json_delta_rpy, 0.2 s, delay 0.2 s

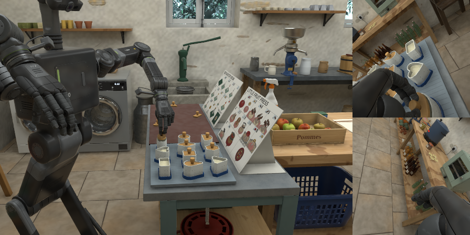R 369 -360 362, 0 0 -100, 100 0 0, 96, tips 15 -12 123, 21 106 124, 4 106 125, -13 107 122, -28 104 102. L 285 281 109, 2 -3 -100, -68 73 -3, 10, tips 15 -35 124, 23 -61 125, 6 -59 125, -10 -43 56, -22 -42 51. Base. Camera 902 -796 587, -43 85 -32, 89 45 0

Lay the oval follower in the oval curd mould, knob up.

{"left": {"position": {"x": 0.6, "y": -0.1, "z": -7.2}, "grip": 0.00}}
